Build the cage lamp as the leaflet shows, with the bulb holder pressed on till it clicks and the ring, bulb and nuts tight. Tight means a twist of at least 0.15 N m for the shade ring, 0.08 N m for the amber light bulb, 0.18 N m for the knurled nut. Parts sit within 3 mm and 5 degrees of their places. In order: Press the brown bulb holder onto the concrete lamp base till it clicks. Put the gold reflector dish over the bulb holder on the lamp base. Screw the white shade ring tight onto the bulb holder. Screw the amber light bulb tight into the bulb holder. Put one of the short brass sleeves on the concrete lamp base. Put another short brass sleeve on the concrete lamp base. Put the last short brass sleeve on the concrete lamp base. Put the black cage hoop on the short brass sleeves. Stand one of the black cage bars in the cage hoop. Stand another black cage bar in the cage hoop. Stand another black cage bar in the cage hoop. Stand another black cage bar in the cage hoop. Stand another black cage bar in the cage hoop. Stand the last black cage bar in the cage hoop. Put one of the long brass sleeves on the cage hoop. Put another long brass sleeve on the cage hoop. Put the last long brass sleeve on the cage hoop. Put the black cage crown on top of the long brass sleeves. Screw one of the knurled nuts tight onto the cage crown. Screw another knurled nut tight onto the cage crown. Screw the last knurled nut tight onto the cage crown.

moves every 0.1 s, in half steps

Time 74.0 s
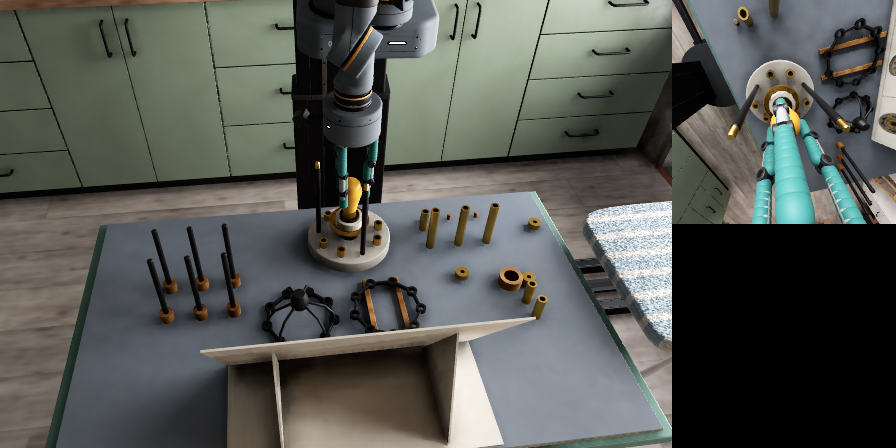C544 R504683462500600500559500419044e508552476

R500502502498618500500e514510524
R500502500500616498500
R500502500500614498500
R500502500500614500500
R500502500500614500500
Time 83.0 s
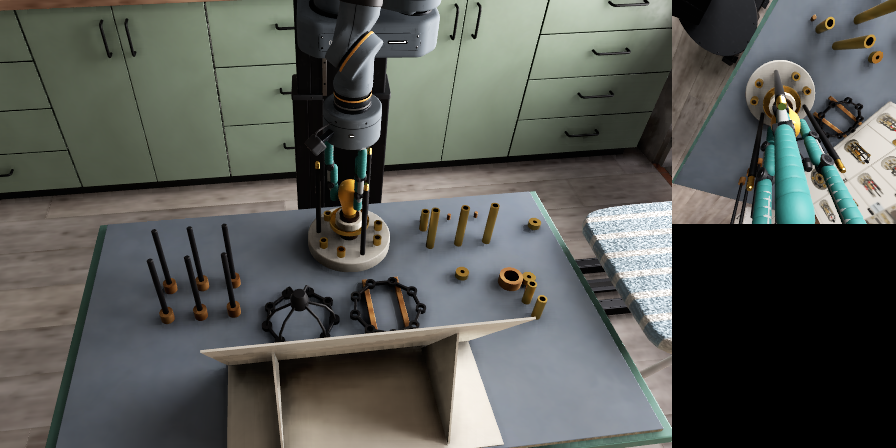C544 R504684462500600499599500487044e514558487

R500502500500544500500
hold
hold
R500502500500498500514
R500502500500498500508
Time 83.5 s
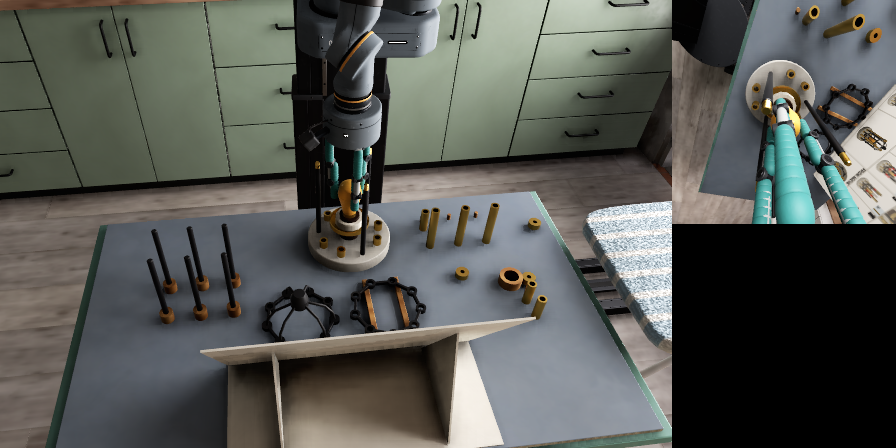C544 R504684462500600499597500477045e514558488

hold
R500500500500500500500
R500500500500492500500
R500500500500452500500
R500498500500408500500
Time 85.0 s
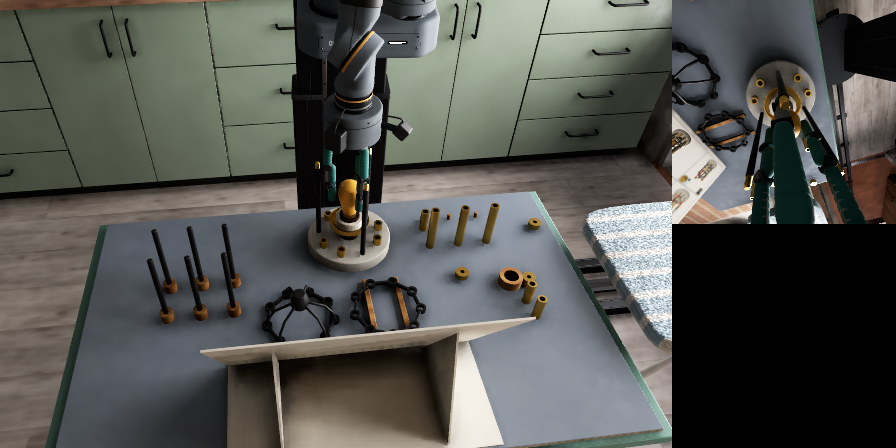C544 R504684462499600499440500580052e513556484

R500500500500384498500
R500500500500384500500
R500500500500382500500
R500500500500384500500
R500500500500384500500
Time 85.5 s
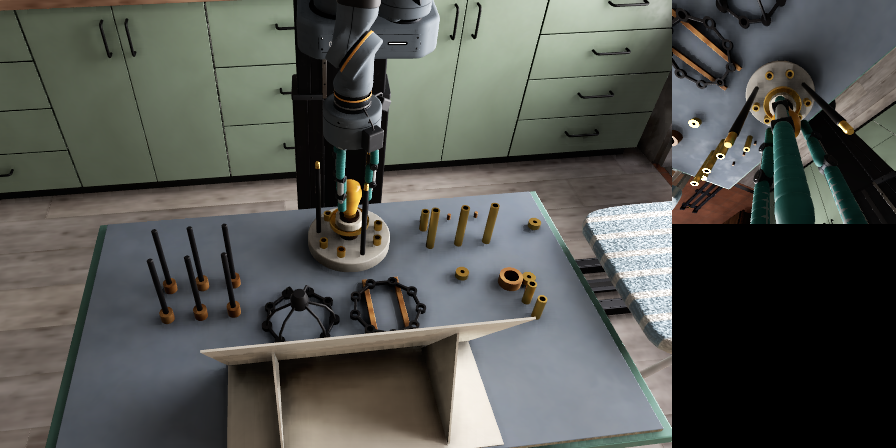C544 R504684462500600499400500494052e511555482

R500500500500384500500
R500500500500384500500
R500500500500384500500
R500500500500384500500
R500500500500384500500
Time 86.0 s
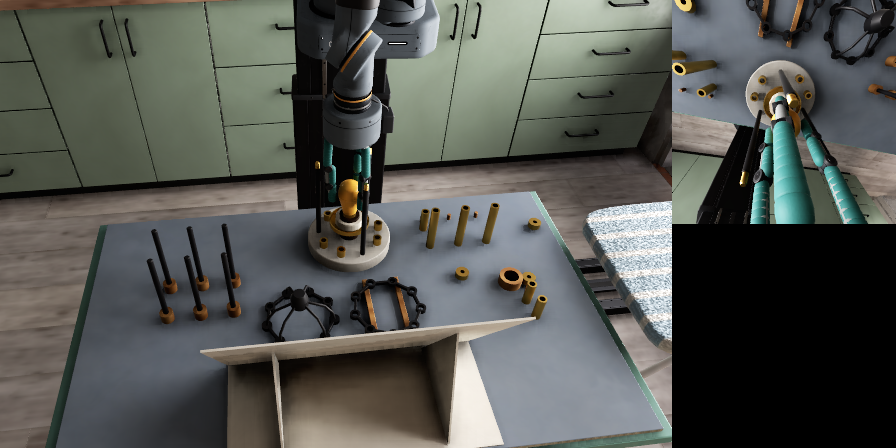C544 R504684462500600499470499404052e509554479

R500500498500382500500
R500500500500384500500
R500502500500384500500
R500502500500392500486
R500500502500432500500
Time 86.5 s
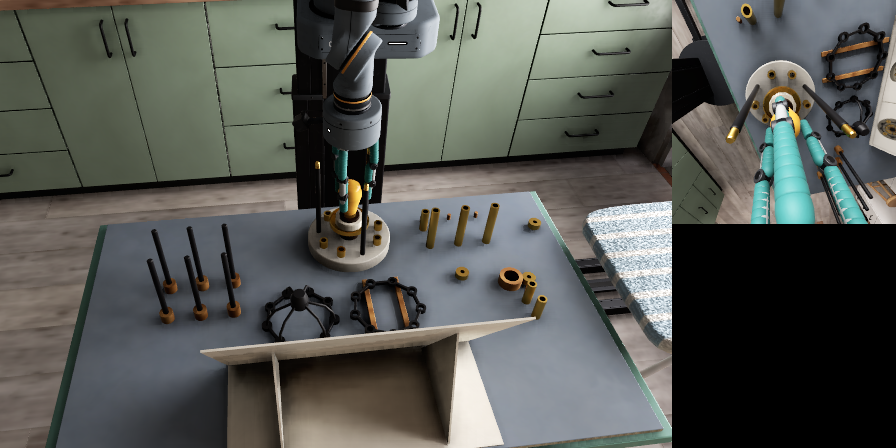C544 R504685462500600500567499426048e508554476

hold
hold
R500500500500500500500
R500500500500500500493
R500500500500508500504
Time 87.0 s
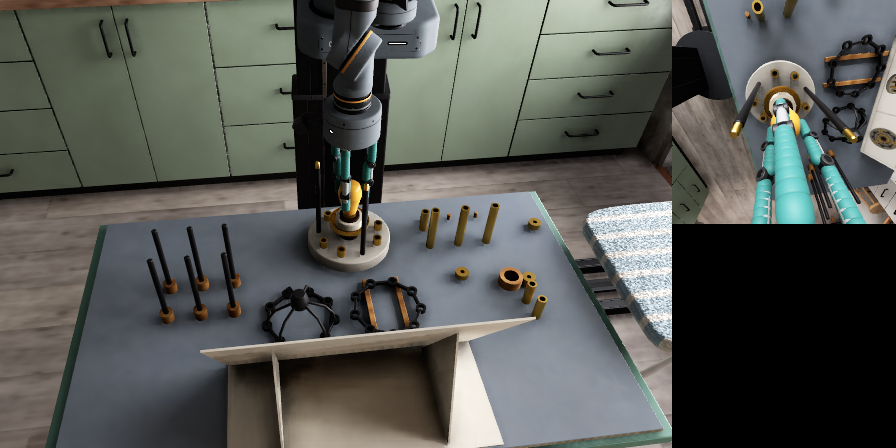C544 R504685462500600499570499429043e508553476

R500500500500550500500
R500502500500594500500e509508512
R500502500500612500500
R500502500500616500500
R500502500500616500500
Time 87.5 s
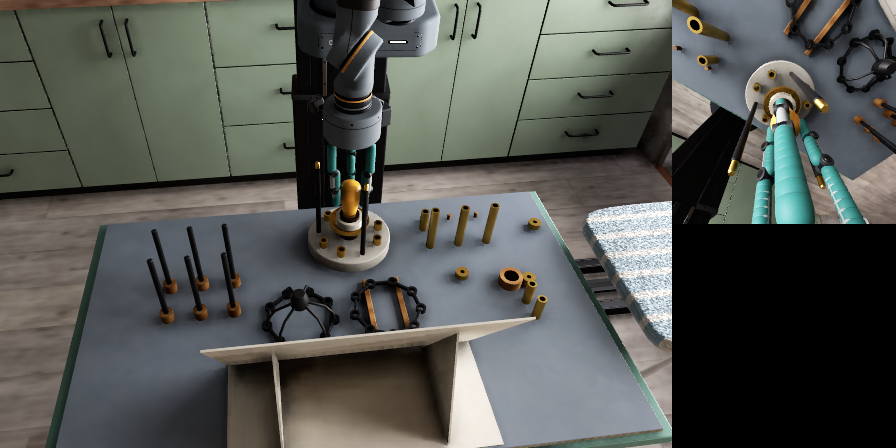C544 R504685462500600499487499401044e509554478

R500502500502616500500
R500502500500616500500
R500502500500618500500e507506513
R500502500500618500500
R500502500500616500500
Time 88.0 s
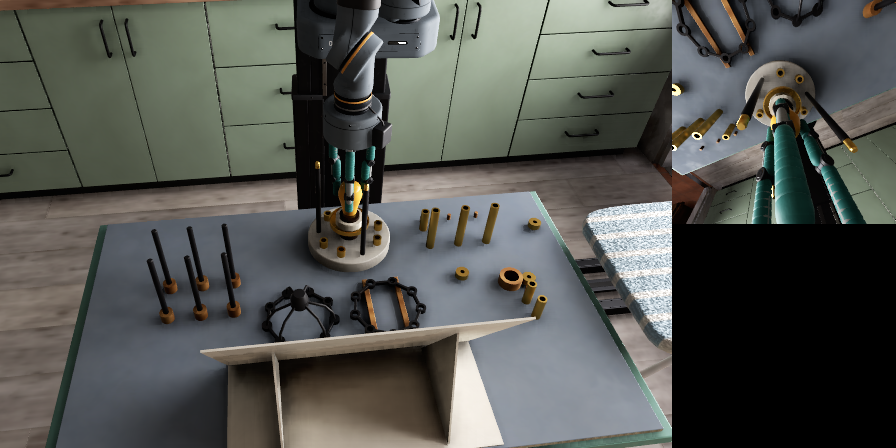C544 R504685462500600499406500467044e511555481

R500502500500616500500
R500502500500616500500
R500502500500616500500
R500502500500618500500
R500502500500618500500
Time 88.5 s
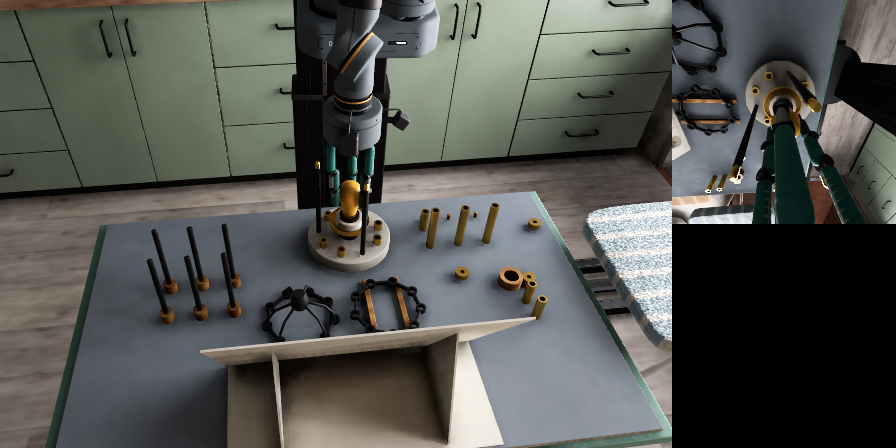C544 R504685462500600499428500569044e512556483

R500502500500616500500
R500502500500616500500
R500502500500616500500
R500502500500616500500
R500502500500616500500
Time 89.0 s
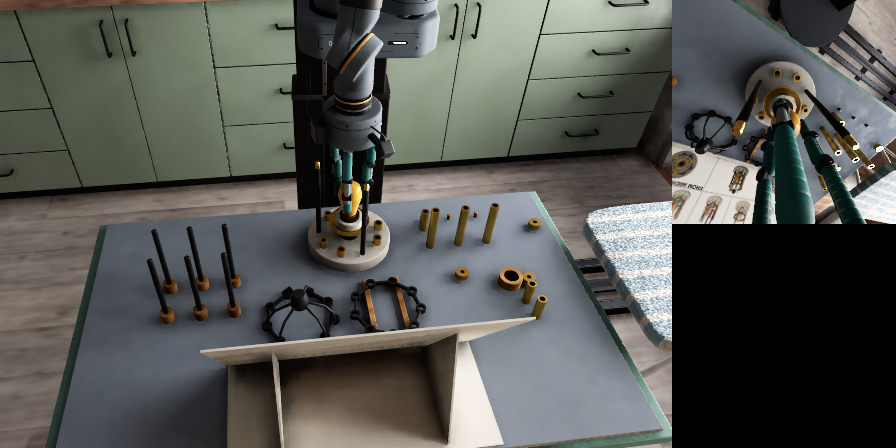C544 R504685462500600499518501598044e513557485

R500502500500616500500
R500502500500618500500
R500502500500618500500e507510511
R500502500500616500500
R500502500500616500500
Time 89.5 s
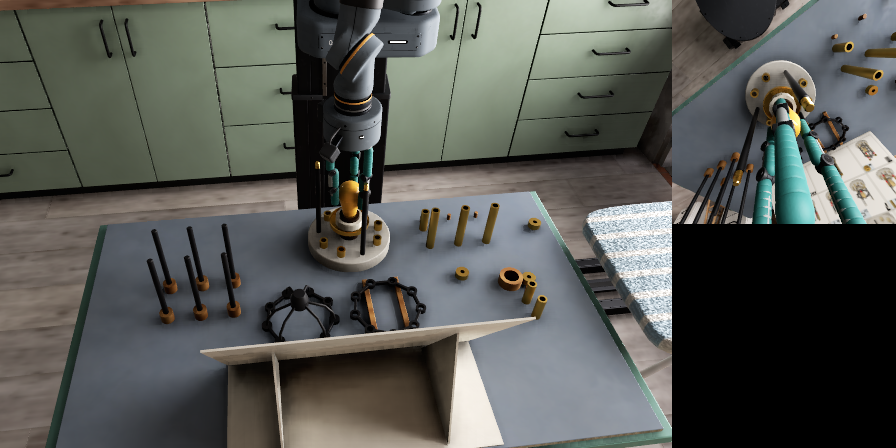C544 R504685462500600499596500528044e514559487

R500502500500608500500
R500502500500568500500
hold
hold
hold
R500502500500500500515
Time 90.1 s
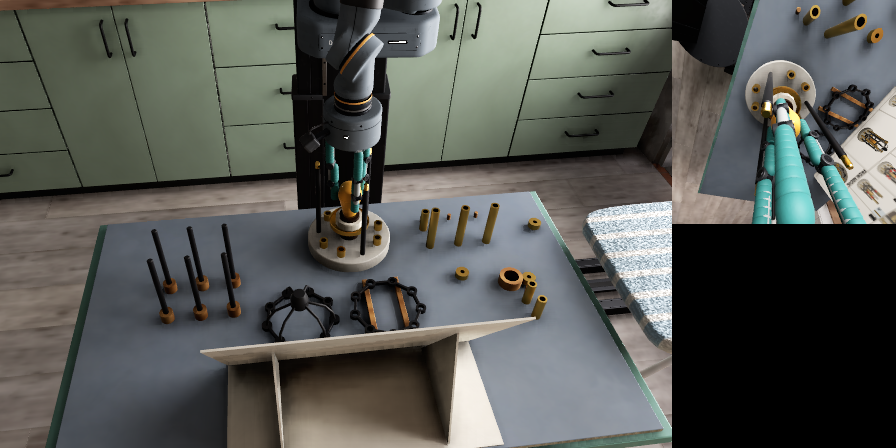C544 R504685462500600499597500477044e514559488

R500502500500500500508
hold
hold
R500498500500474500500
R500498500500430500500
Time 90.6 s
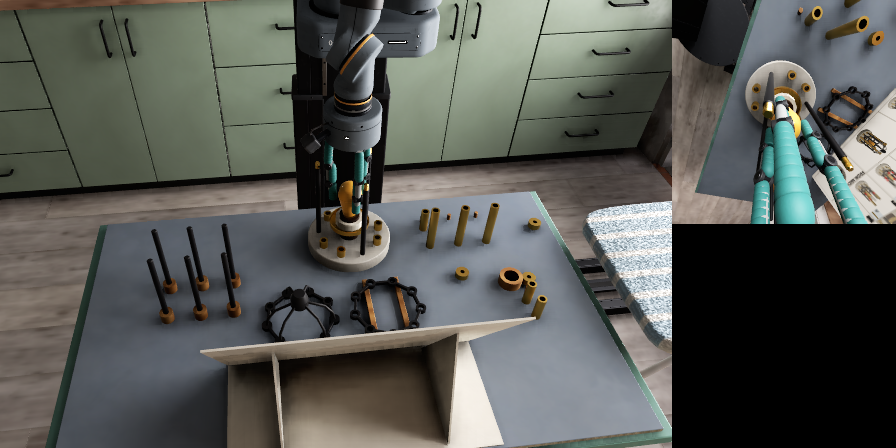C544 R504685462500600499599500484052e514559487

R498498498500400500500
R500500498500390500500
R500500500500390500500
R500500500500390500500
R500500500500390500500
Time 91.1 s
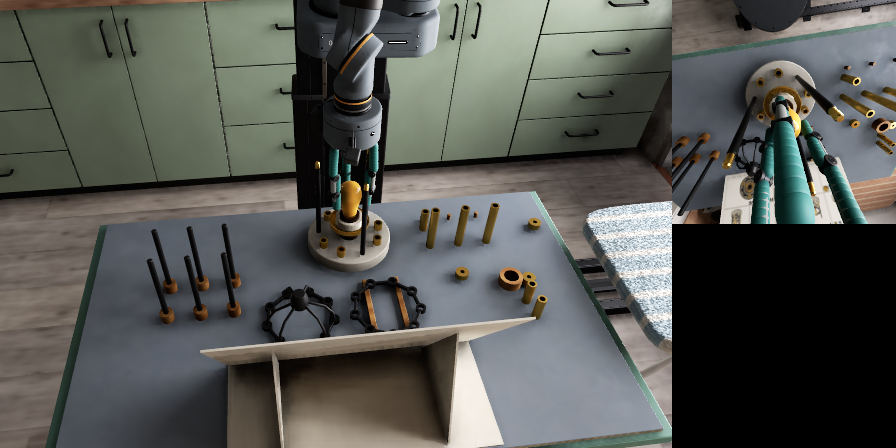C544 R504685462500600499575501567052e513558485

R500500500500390500500e500502498
R500500500500390500500
R500500502500390500500
R500500500500388500500
R500500500500388500500
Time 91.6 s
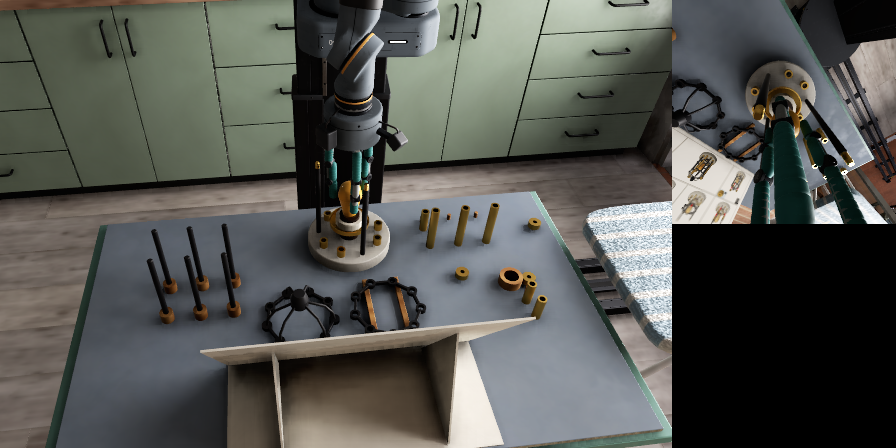C544 R504685462500600499470500595052e513557484

R500500498500414500486
R500500500500460500500
hold
hold
hold
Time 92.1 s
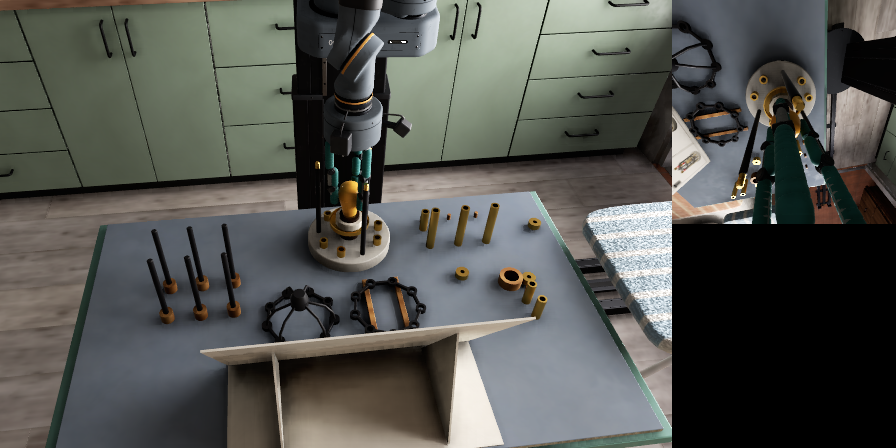C544 R504685462499600499435500576044e512557483

hold
R500502500500526500493
R500502500500572498504
R500504500500606498500
R500506500500616500500
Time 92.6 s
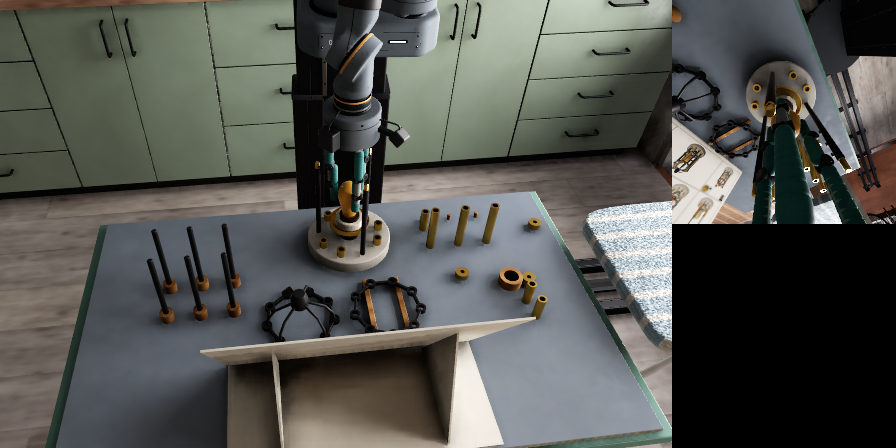C544 R504685462500600499477501597044e513557484

R500508500500616500500
R500510500500616500500
R500510500500616500500
R500512500500616500500
R500512500500598500500
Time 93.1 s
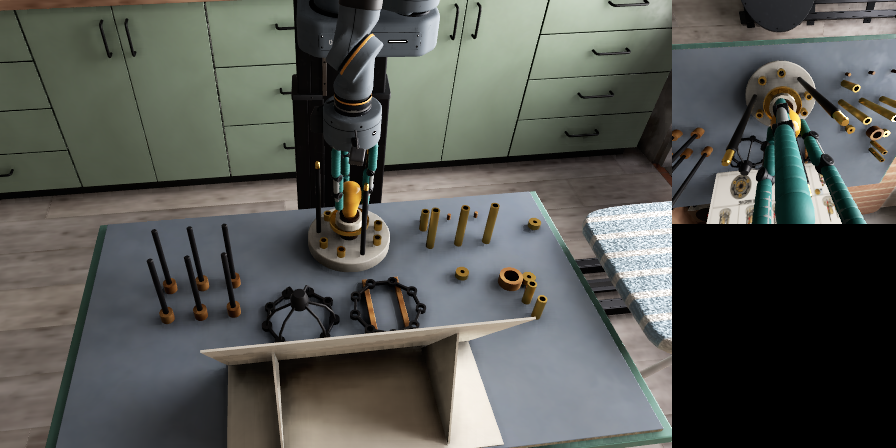C544 R504685462500600500576500565044e513558485

R500512500500568500500e504512507
R500512500500548500500
R500512500500542500500
R500512500500542500500
R500510500500542500500
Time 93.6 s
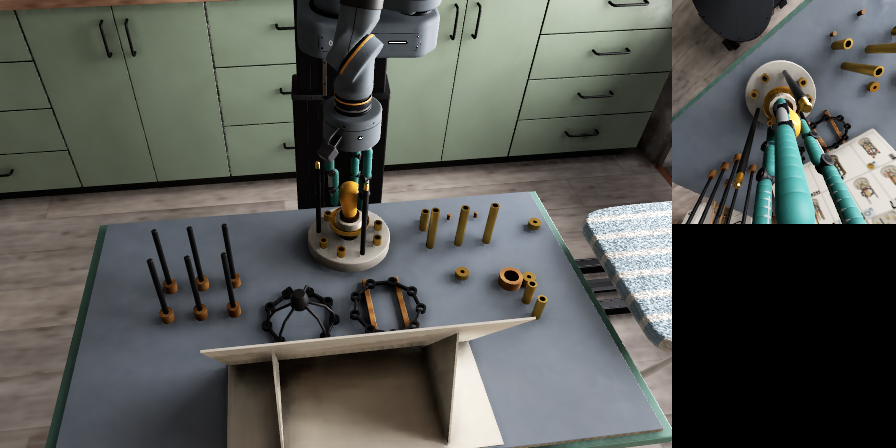C544 R504686462500600499598500521044e514559487

R500510500500540500500
R500510500500540500500
R500510500502542500500
R500510500502542500500
R500510500500532500500
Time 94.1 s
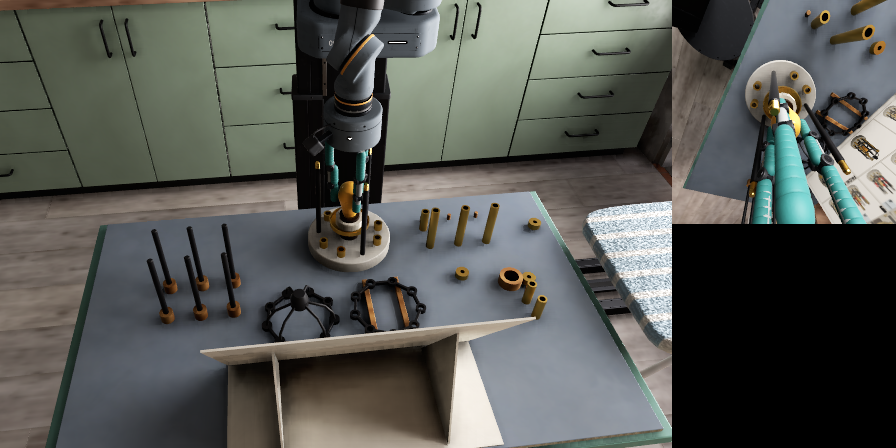C544 R504686462500600499599500484044e515559487

R500510500500516500500
hold
hold
R500506500
R500502500500500500515
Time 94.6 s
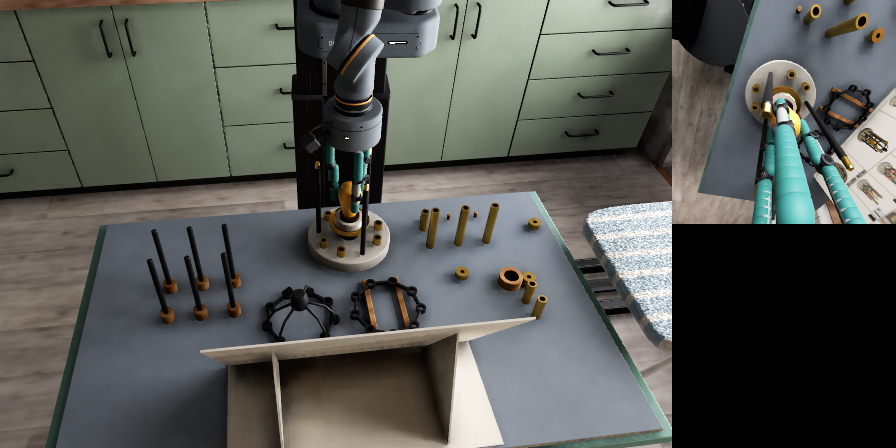C544 R504686462499600499597500477043e515559488

R500500500500500500508
hold
hold
hold
hold
R500488500
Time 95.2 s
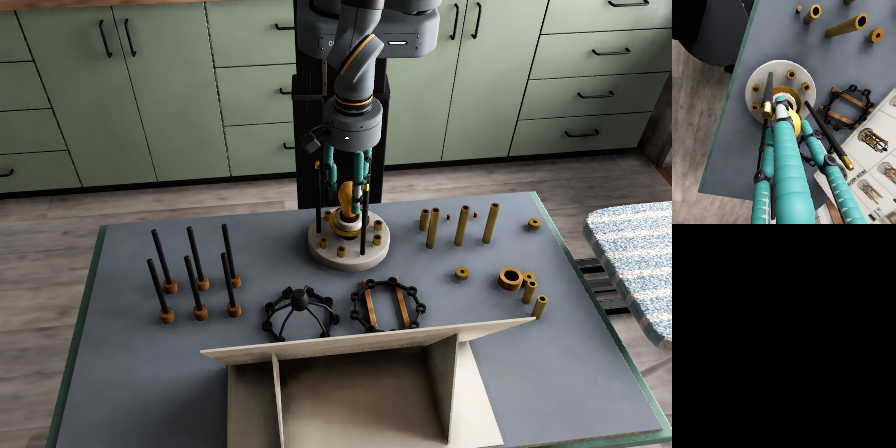C544 R504686462499600499597500477052e515559488

R500472500
R500444500
R500422500
R500406502
R507404503502496498487
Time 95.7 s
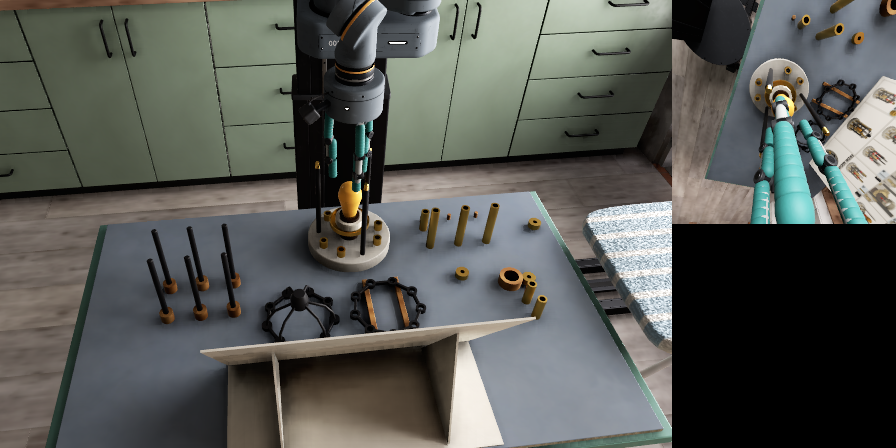C544 R504669462499600498597500477052e518548497

R522420505502488500500
R537448508502478500479
R559492515502468500500
R572532518502460500500
R576560519502456500500
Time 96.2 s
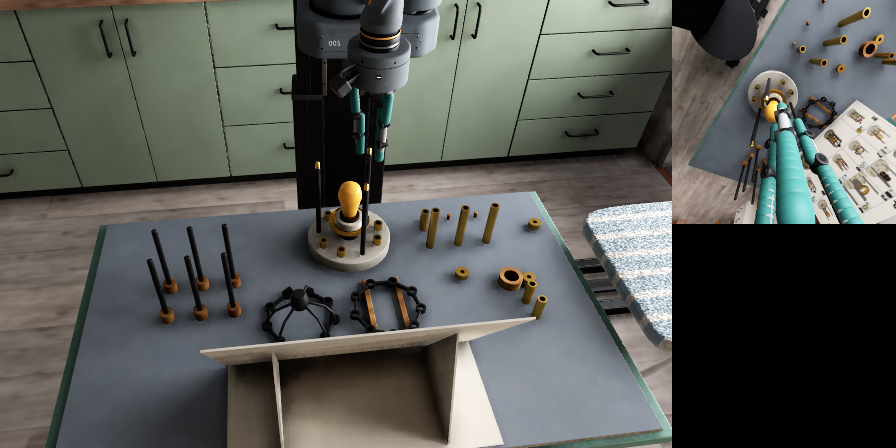C544 R516660465500600499600500500030e527543504

R576570517500458500500
R574572518498458500500
R574572520498458498500
R572574520500460498500
R565576516500464500500
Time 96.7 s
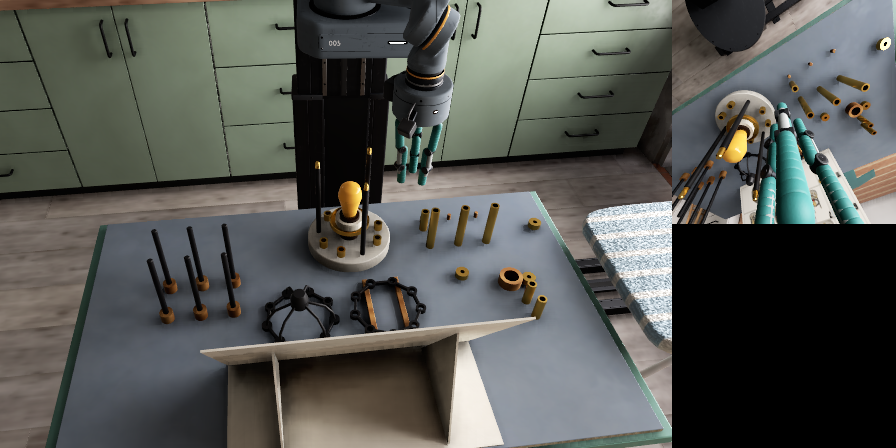C544 R536680471500600500592500539030e537553496

R550580511500472500500e536560471
R532578507498482498500
R515558505498492498500
R504536501
R500516500
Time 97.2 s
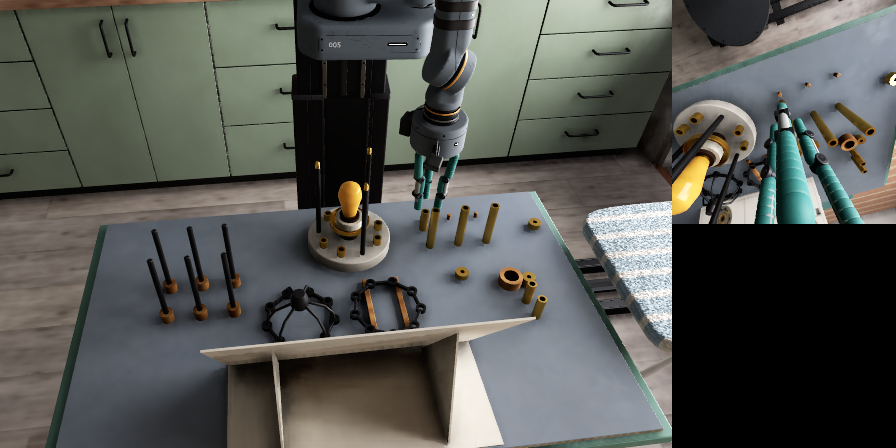C544 R544697473500600499585501552030e543567489

R500504500
R500500500
hold
hold
R500506500
